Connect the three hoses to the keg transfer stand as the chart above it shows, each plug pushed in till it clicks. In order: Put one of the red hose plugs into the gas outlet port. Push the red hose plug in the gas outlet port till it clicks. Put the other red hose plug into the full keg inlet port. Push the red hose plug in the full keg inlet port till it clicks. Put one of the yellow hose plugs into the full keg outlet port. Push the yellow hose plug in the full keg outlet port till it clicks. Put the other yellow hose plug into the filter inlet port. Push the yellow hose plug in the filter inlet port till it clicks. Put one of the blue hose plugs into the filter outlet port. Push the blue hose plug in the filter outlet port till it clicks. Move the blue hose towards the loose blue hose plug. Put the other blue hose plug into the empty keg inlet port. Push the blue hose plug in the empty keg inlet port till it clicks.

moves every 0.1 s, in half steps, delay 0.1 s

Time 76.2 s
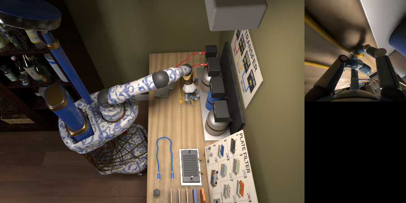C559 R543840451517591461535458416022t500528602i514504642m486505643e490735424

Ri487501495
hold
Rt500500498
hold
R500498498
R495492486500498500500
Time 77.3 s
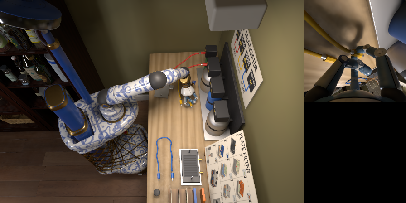C559 R538835441520590462541457419022t500528600i514504642m486504643e486726416

R463430453500482502500e445432451
R470412485500476502500
R480408524500464502500
R489412557500452502500
R495420575500442504500
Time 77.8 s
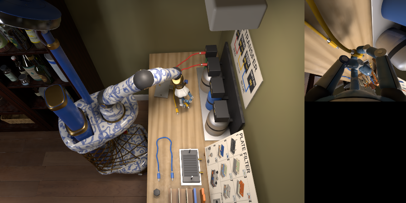C559 R529813435530591470562458433022t500528600i514504642m486504643e468704406

R498426581500440504500
R502430584500440502500
R506434588502438502500
R516440583502438502500
R527450576502442502500
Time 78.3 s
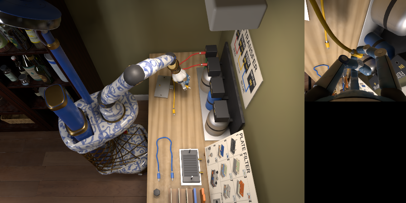C559 R530794458539591491589459478022t500528600i514504642m486504643e462700406

R542462560500448502500
R551474545500456502500
R557486525502470502500
R559492510502482500500
R551498503500490500500
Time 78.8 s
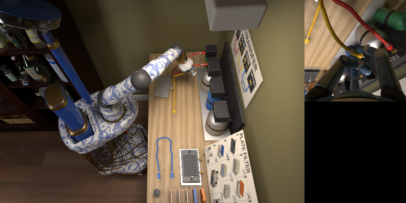C559 R541786471538592506592462512022t500528600i514504642m486504643e470707404

R536500503
R520500500
hold
R500498498500500498500
hold
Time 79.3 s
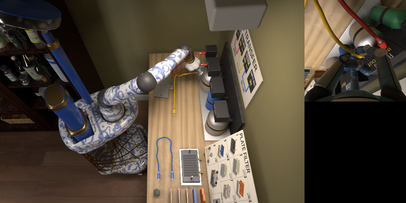C559 R549786472538592507591462516022t500528600i514504642m486504643e475712405

hold
R500500500
R506498499500500502500
R518496500501500508500
R526496499501500512500
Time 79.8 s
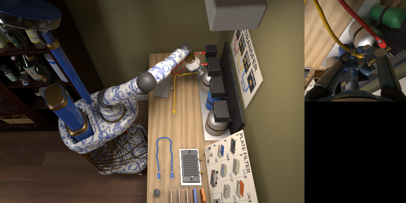C559 R551786472536593508592464516022t500528600i514504642m486504643e477714405

R530498499501500512500
R528498497501500508500
R524500498
R518500500500502498500
R516500500499504494500
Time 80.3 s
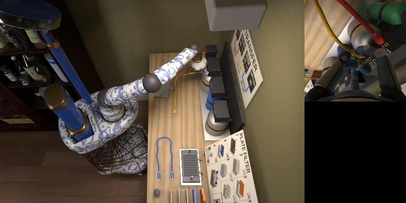C559 R557786471530595508594469516022t500528600i514504642m486504643e481719408

R516500500499504492500
R518500500501506492500
R514500501501506494500
hold
R504500500
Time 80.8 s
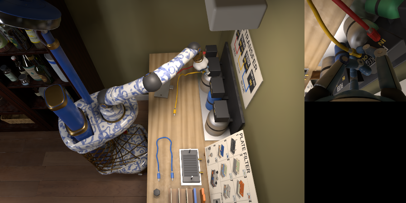C559 R560786472535593507593464511021t500528600i514503642m487500641e481719409

R504500500500500498500
hold
hold
Rt500500501i506504499m494504499
Rt500500502m495505499
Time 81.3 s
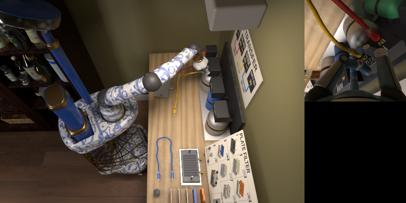C559 R561786472536593507592464511022t500528601i514504641m486500641e481719409

Rt500500501i505505499m495506499
Rt500500498i507505500m495506499
R500500500i504505503m494506504
Ri500502503m500504503
Rm505502502
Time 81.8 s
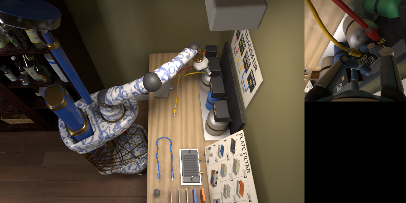C559 R561786472536593507592464511034t500528600i522511642m479507641e481719409

Ri499500502m509503501
Rt500500501i500500502m510504501
Rm509506501
Rt500500502m505509502
Rt500500502m499512503
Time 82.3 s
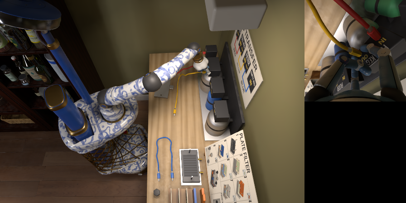C559 R561786471536593506592464511029t500528600i521511645m485507644e481719409

R500500504m493515504
R494502505500502498500m492515503
R486502503500508496500m493513502
R478502502499512494500m493510500
R472504503497512494500m493503499
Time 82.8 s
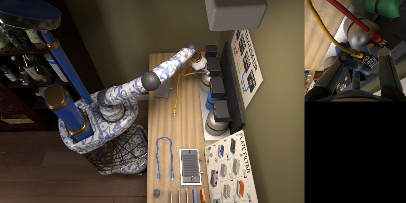C559 R559786472538592505592462507037t500528602i521511645m478519647e480717409

R472502503497512494500m499494499
R478502502500510496500i499500501m504492500
R488502501m506493500
hold
hold
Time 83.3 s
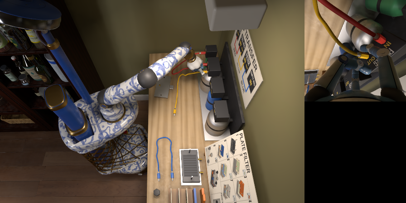C559 R553787472542591501591458500035t500528602i520511646m478513646e476712410

hold
R500498500i500501500
hold
R500496502
hold
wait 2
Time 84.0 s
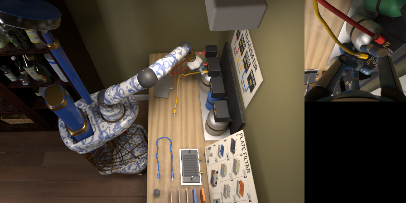C559 R553786472542591501591458500034t500528602i520512646m480512646e476712410

hold
Ri494496501m506496501
Ri487492494m512493494
Ri487492493m513492493
Ri487493493m513493493
Ri488493492m513494492
